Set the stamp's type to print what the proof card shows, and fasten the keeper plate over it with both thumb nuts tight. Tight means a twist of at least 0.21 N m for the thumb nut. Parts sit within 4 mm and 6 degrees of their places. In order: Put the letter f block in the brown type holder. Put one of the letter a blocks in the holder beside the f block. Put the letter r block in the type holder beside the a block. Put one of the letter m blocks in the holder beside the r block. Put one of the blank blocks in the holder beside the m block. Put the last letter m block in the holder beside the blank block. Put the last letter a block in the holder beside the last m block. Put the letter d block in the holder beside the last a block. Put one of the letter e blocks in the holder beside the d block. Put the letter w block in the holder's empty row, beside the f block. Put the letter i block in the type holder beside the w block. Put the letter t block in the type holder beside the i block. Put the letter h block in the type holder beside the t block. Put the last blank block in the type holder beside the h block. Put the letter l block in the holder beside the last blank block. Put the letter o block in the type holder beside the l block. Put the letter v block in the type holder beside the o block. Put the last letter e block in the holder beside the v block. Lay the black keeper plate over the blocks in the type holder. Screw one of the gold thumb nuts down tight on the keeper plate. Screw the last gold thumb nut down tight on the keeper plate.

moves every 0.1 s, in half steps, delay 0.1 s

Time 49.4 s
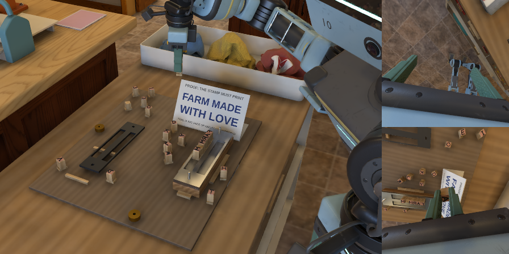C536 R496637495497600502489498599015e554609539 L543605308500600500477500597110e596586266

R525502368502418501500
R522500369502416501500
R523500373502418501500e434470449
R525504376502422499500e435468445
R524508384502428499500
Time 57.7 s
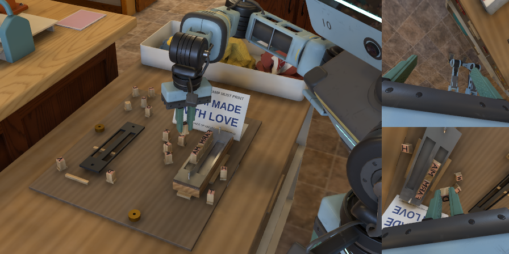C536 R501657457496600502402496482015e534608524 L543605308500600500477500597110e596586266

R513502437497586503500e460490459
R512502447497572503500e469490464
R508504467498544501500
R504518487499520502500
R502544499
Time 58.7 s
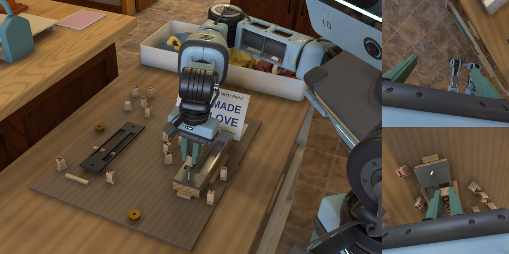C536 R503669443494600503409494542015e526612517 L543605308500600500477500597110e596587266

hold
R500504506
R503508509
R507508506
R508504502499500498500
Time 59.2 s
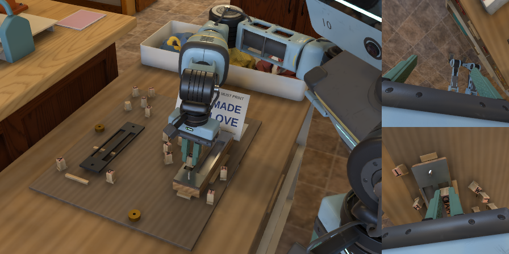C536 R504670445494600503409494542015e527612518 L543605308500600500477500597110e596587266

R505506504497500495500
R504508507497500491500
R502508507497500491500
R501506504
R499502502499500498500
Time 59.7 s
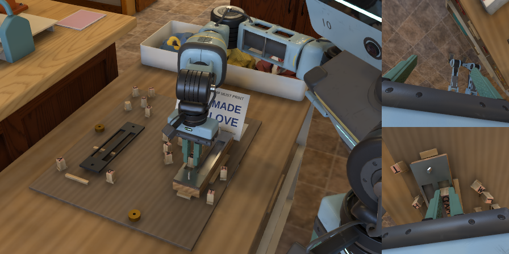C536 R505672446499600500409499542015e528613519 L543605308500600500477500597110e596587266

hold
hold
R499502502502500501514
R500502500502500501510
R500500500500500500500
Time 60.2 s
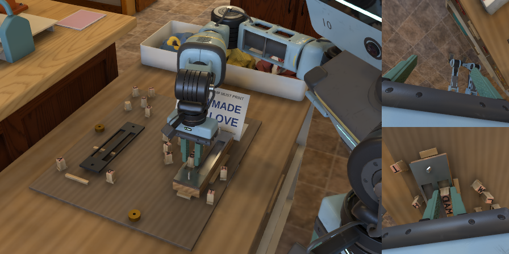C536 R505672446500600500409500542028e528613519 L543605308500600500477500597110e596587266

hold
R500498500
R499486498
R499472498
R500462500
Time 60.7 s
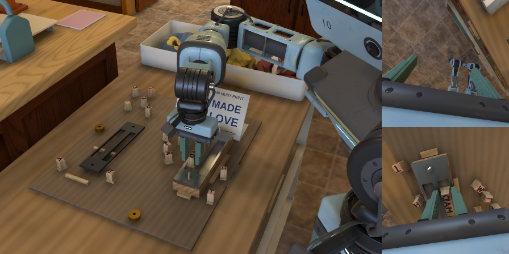C536 R504670446500600500409500542025e528613519 L543605308500600500477500597110e596587266

R498460506500506500500e504478501
R487472530500528500500
R475490555500552500500
R463502583500578500500
R451504600500598500500
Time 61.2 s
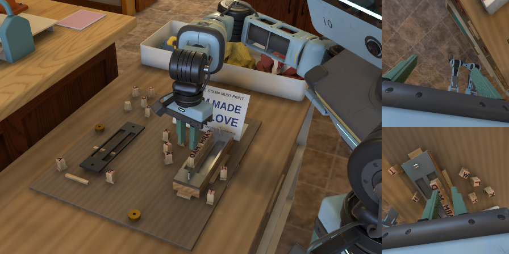C536 R499663457500600500431500572025e535611526 L543605308500600500477500597110e597586266

R448500605500606500500
R448498604500608500500
R450500604500606500500
R451502607502606501500e529500521
R450500610502606501500e523498515
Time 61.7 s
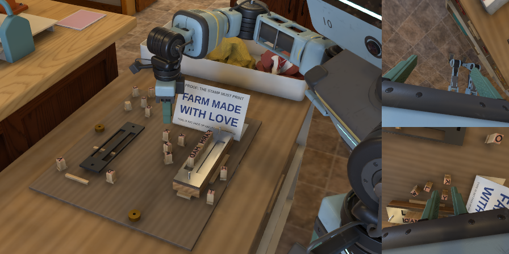C536 R487663483500600499515501599025e544613533 L543605308500600500477500597110e597586266

R448498610502606501500e514498510
R447500607502606501500
R448504605502606501500
R449522602500602500500
R452540590500592500500
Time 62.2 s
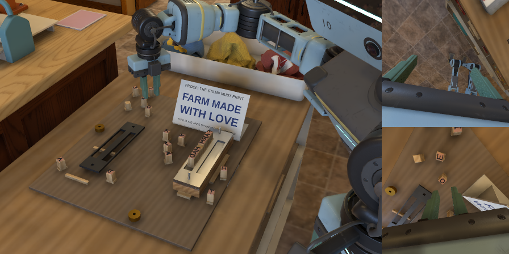C536 R472665516500600499595500531025e546613535 L543605308500600500477500597110e596587266

R467542563502564501500
R481532536502536501500
R492518514501514502500
hold
R501502498502500501500
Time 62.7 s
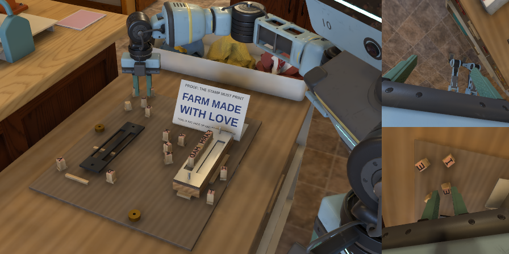C536 R467672525500600500600500498025e544615533 L543605308500600500477500597110e596587266

hold
hold
R502510501500498500500
R502520501500496500500
R501526502
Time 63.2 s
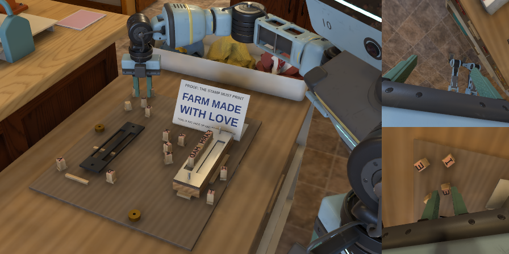C536 R467674525500600500600500499025e544615533 L543605308500600500477500597110e596587266

R499526502
R500520500
R502512499500500500485
hold
hold
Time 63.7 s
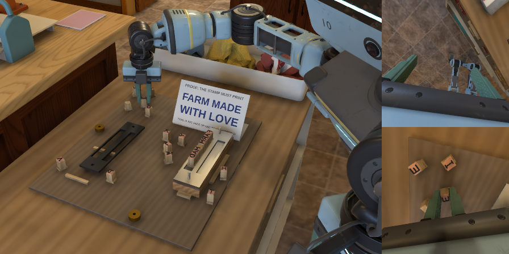C536 R468679525500600500600500500015e544617533 L543605308500600500477500597110e596587266

hold
R498498499
R501484498500498500494
R503464490500492500500
R515430465500470500500e512480508
R526400435500444500500e514474508
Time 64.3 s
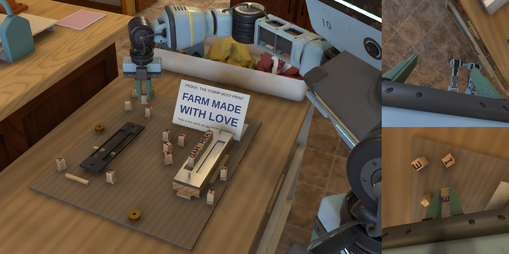C536 R469671522500600500599500510015e545614534 L543605308500600500477500597110e596586266

R536398408501418502500e508476507
R540416393502400501500e501482498
R545444384502390499500e493486494
R549474383502390499500e490492493
R549492383502390501500e484494489
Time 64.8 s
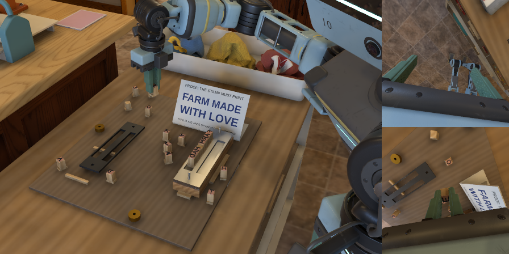C536 R480652494497600502553500584015e545610534 L543605308500600500477500597110e596586266

R548498381502388499500e473488479
R549500379504388499500
R549502377504390499500
R551502378504390499500
R549502379504392499500
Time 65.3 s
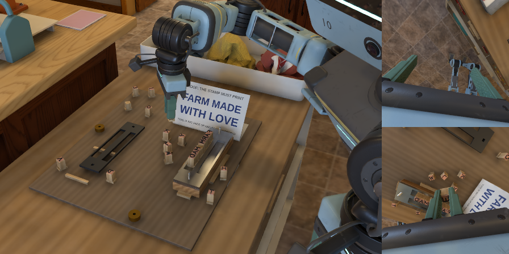C536 R492651464496600503463496593015e538608528 L543605308500600500477500597110e596586266

R543502390504402499500e445484440
R539506405505414497500e451484441
R527516439502446499500
R513532470501474498500
R503560490
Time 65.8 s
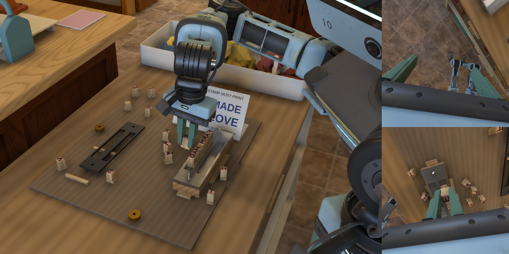C536 R502655440495600503410494542015e524606513 L543605308500600500477500597110e596586266

R498578499
R499566502
R502540501
R502516501
hold
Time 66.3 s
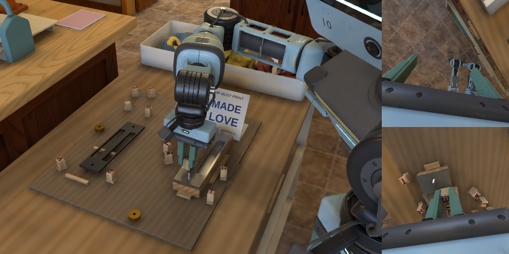C536 R502669440495600503410494542015e523612513 L543605308500600500477500597110e596586266

R500500500
hold
R500500500
R503502509
R508504515
R507504512
R503506505
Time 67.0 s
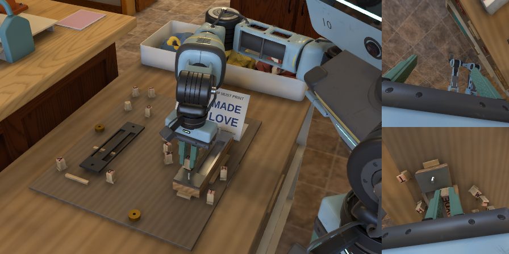C536 R502669442495600503410494542015e524612515 L543605308500600500477500597110e596586266

R504506499
R506504495
R503506497497498495500
R501510496495498490500
R501510498495500490500
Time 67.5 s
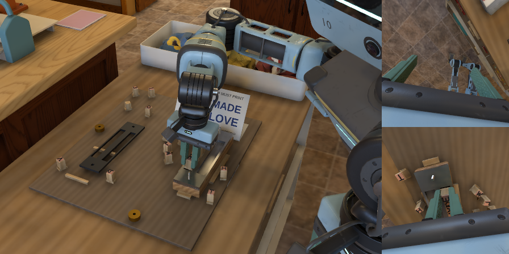C536 R503671442495600503409495542015e525613515 L543605308500600500477500597110e596586266

R501506498
hold
hold
R501502498499500498514
R501502498499500498510
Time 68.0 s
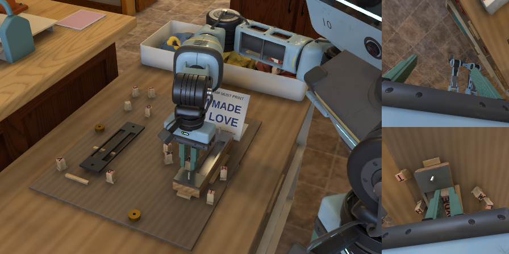C536 R503672442500600500409499542015e525614516 L543605308500600500477500597110e596586266

R500500500500500500500
hold
R500492500
R500482500e501484502
R498468499
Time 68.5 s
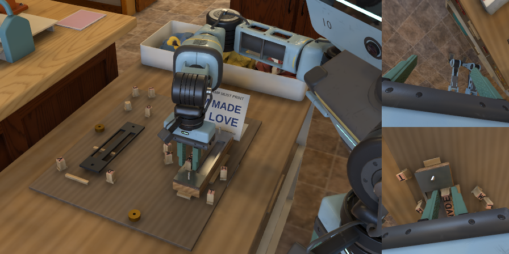C536 R503670442500600500409500542025e525613516 L543605308500600500477500597110e596587266

R498456499
R491462508504488501500
R481482521512470502500
R466496536520450502500
R452502550529428500500
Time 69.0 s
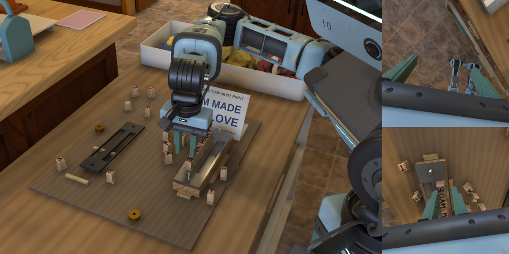C536 R500663445499600506404497527025e525610515 L543605308500600500477500597110e596587266

R450514554532424497500e493496489
R461532547528436496500e494502492
R474542532518458497500e498510499
R489538516509480498500
R499520504
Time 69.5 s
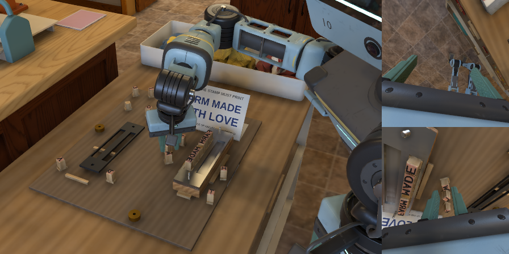C536 R490670456493596526404500473025e523610513 L543605308500600500477500597110e596587266

R502510501
R500502500500500500500
hold
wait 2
R500510500
R500522500
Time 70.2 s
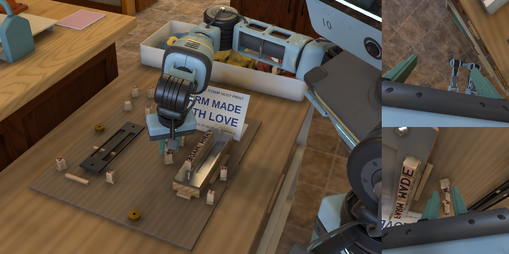C536 R490672457492596526404500472025e523612513 L543605308500600500477500597110e596586266

R499528502
R500526500
R500520500
R500510500500500500485
hold
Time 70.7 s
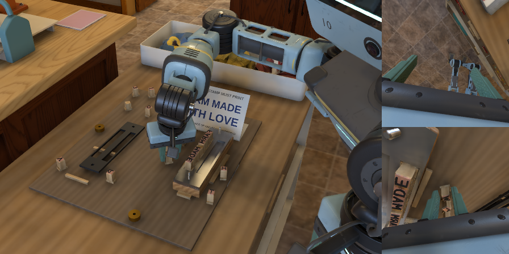C536 R490678457492596526404500472025e523614513 L543605308500600500477500597110e596587266

hold
hold
hold
R500490500500500500494
R502472501
R508440502500506500500
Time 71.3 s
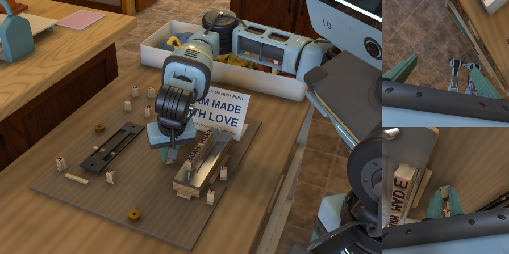C536 R490677457492596527404500472015e523613513 L543605308500600500477500597110e596587266

R519412506499514502500
R552400514499534502500e521458521 Le500500500
R587406522499554502500e531458530
R610436529499568504500
R616472531501572504500
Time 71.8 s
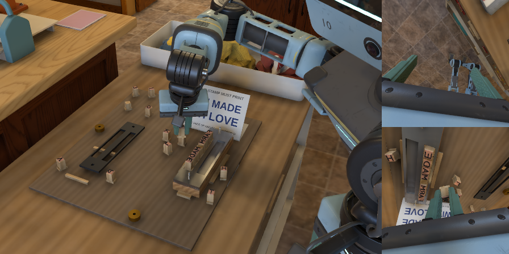C536 R504654460498596527400497502015e530605520 L543605308500600500477500597110e596587266

R594510526503560503500
R570540519504544501500
R539566510502524501500
R516576503500508500500e503524505
R504560499
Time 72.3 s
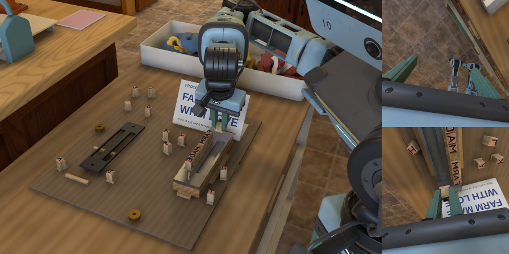C536 R523662465506596528409494542015e535610526 L543605308500600500477500597110e596587266

R501534498
R501516498
hold
hold
hold
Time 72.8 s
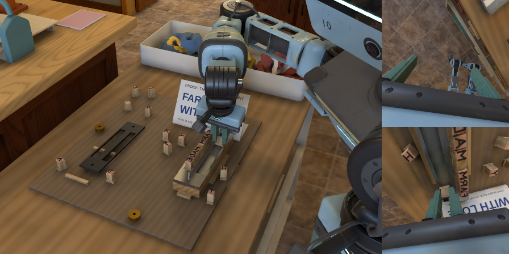C536 R523669465506596527409494542015e535611526 L543605308500600500477500597110e596587266

R498500506
R497500510
R500502508
R501504504
R504504501
R506504502
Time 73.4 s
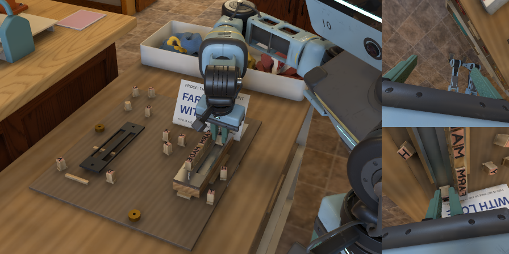C536 R523669467506596527409494542015e536612527 L543605308500600500477500597110e596587266

R505506504497502495500
R502508507497502491500
R500508506497500491500
R499504504497500495500
R499502504499500498500
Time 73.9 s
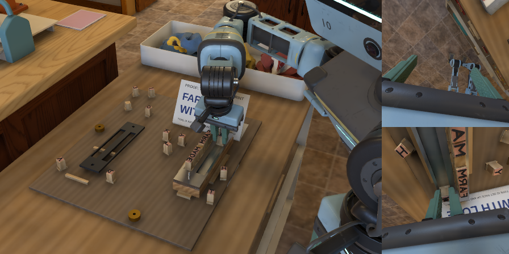C536 R524671468511596525409499543015e537613528 L543605308500600500477500597110e596587266

hold
hold
R500500500500500500500
hold
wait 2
R499500502500500500515
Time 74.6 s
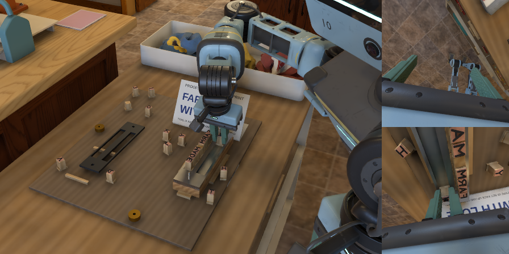C536 R524671468512596524409500542015e538613529 L543605308500600500477500597110e596587266

R499500502500500500510
hold
R500488500
R500472500502500501500
R500438500
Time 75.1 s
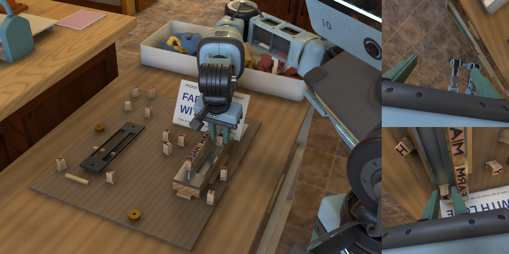C536 R524668468511596525409500542025e538612529 L543605308500600500477500597110e596587266

R499406504500498500500
R482396524498492499500
R462406549496482499500
R443438579494472498500
R428474600492464498500
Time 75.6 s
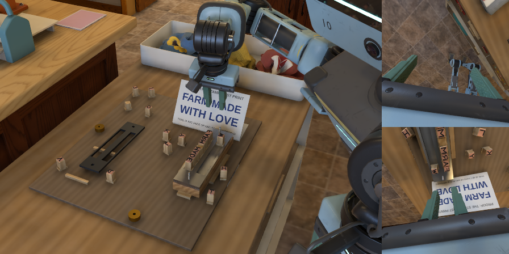C536 R516645478508597523405501531025e545608533 L543605308500600500477500597110e596587266

R421494612492462498500
R416500613494460500500
R416502613494460500500
R415504617496460501500
R415514617495460503500
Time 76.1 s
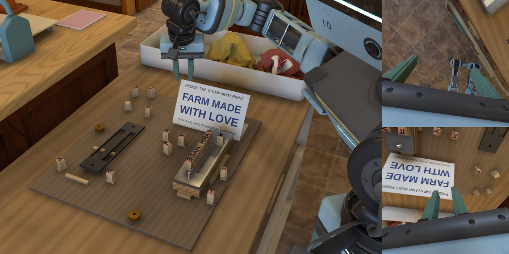C536 R494644508502598517400503494025e555612539 L543605308500600500477500597110e596587266

R419528611495460503500e506500502
R422554608497460503500e498502499
R425580603499462504500e489508497
R443596579501472504500e489514497
R467594547501484504500e494514500
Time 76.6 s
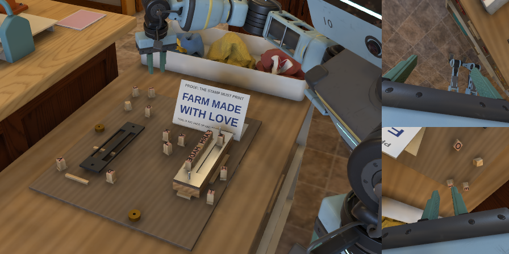C536 R476657533496599513407501464025e554613539 L543605308500600500477500597110e597586266

R485574523501492502500e498510499
R493548508
R498524501
hold
hold
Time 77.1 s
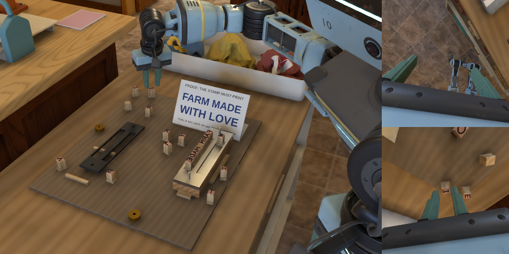C536 R473671537495599513409500459025e553615538 L543605308500600500477500597110e596586266

hold
R499514502500504500500
R498526501500506500500
R498530501500504500500
R500526500
R500518500
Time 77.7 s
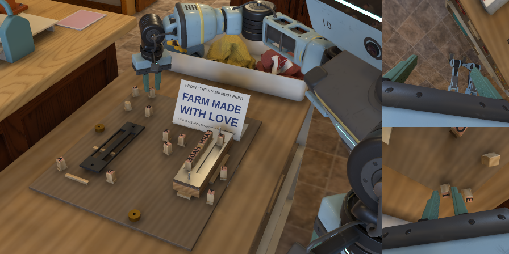C536 R473677538495599513408500461025e552616538 L543605308500600500477500597110e596587266

R500512500500500500485
hold
hold
hold
R498498499
R498486499500500500494
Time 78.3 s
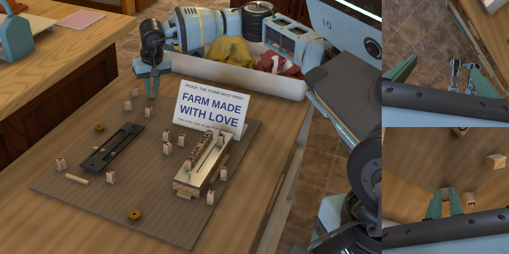C536 R473679538495599513408500461015e552616538 L543605308500600500477500597110e596587266

R501468498500502500500
R509432490500504500500
R520402477500508500500
R538386442499518502500
R558392411499528502500
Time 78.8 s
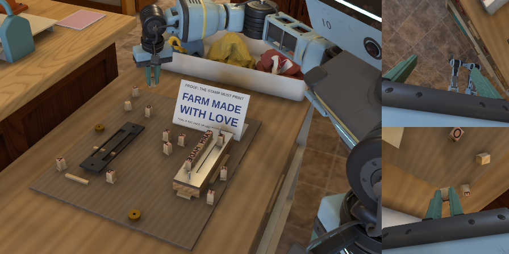C536 R475662534495599513406499466015e555614539 L543605308500600500477500597110e596586266

R569422395500534500500
R571456388498536499500
R572482384498536499500
R575494382498538501500
R577500383498538501500e482486490 Le500502500
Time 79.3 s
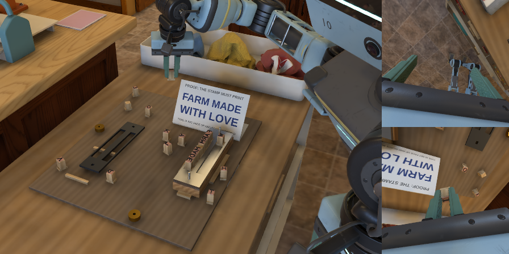C536 R492647507496599514400497494015e556612540 L543605308500600500477500597110e596586266

R577500381500536500500
R578498379500536500500
R577502381498536501500
R573504395498534501500
R562512412500530500500e447476461
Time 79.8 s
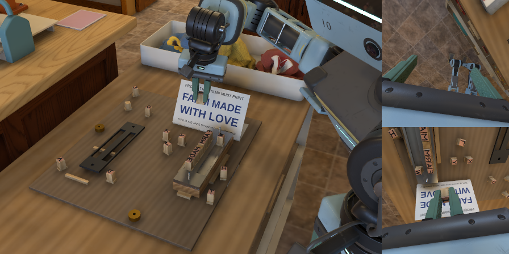C536 R514646473498599515405494531015e544607533 L543605308500600500477500597110e596587266

R541536441501520498500
R519562470
R505584489498502499500
R501590496
R502568499
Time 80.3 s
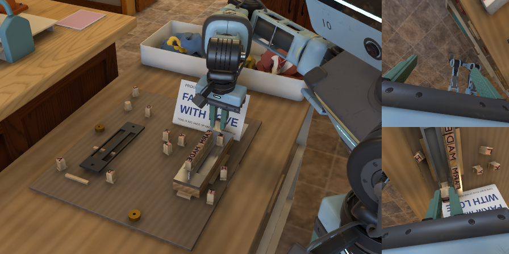C536 R521658462500599516409494542015e538609529 L543605308500600500477500597110e596587266

R502540499
R500518500
hold
hold
hold
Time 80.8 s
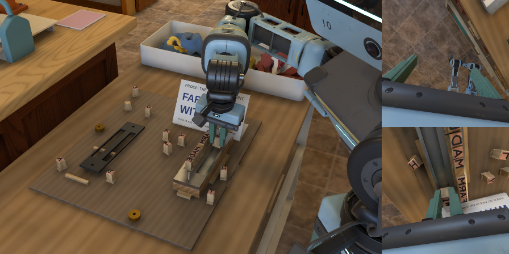C536 R521669462500599515409494542015e538613529 L543605308500600500477500597110e596587266

R501504502
R503508503500502500500
R506508502
R506504502501500498500
R503506503497500495500
R500508506497500491500
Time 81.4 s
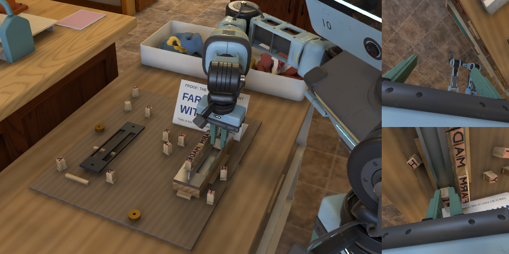C536 R522670463501599515410494542015e539613530 L543605308500600500477500597110e596587266

R500510506497500491500
R501510504
R499504502499500498500
hold
hold
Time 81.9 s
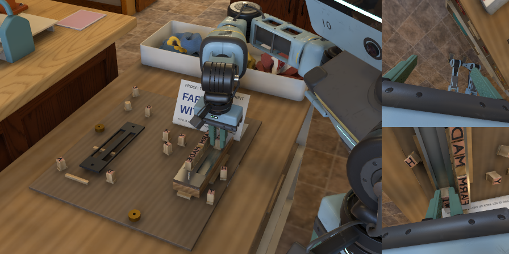C536 R522672464506599513409500542015e540614531 L543605308500600500477500597110e596587266

R500500500500500500515
R500500500500500500510
hold
hold
R500498500
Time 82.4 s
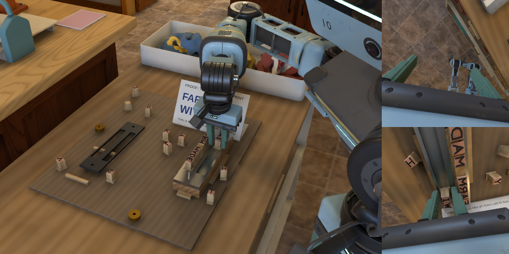C536 R522672464506599513409500542025e540614531 L543605308500600500477500597110e596587266

R500488500e500488500
R499474498
R499462498
R500460494500506500500
R495472474499526502500
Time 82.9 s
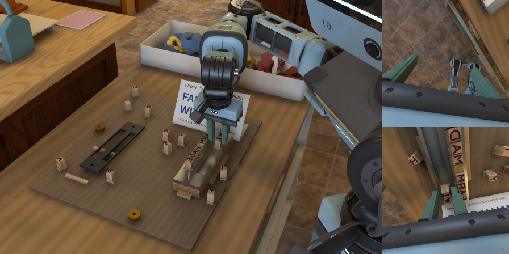C536 R522667463506599513409500542025e540612530 L543605308500600500477500597110e596587266

R492490452497548503500
R488500428497572503500
R486502412497590503500e441486440
R485500404498598501500e442482437
R484502401496602499500e446488430
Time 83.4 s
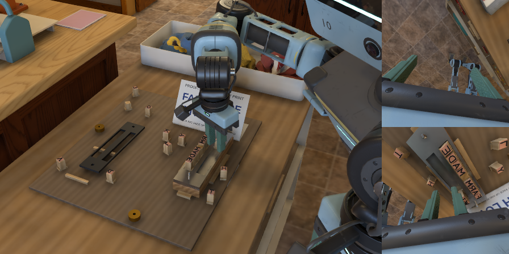C536 R519663448509599507443499582025e529609520 L543605308500600500477500597110e596587266

R485520404499600498500e450502431
R486540412499592496500e458510437
R490542436499566496500
R492532464499538498500
R498520487500518500500
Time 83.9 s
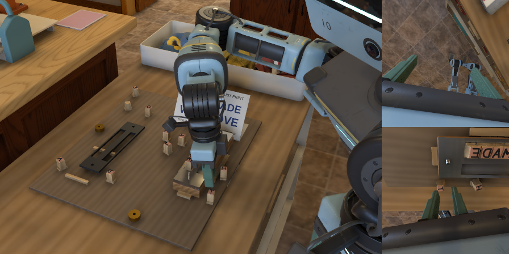C536 R515670424514599497525500597025e516610502 L543605308500600500477500597110e596587266

hold
R500500500
hold
R500502500
R499510502500498500500
R499520502500496500500
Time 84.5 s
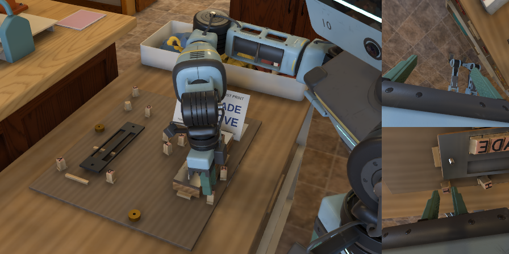C536 R515672423513599496530500595025e516610502 L543605308500600500477500597110e596587266

R499524502
R500526500
R500520500
R500510500500500500485
R498504499
